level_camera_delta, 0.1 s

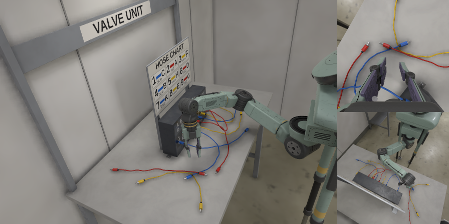R 29 834 900, 2 98 -19, -100 1 -9, 34. Base. Camera 934, -6 54 84, 99 11 0

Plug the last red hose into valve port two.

R503506488500459500500
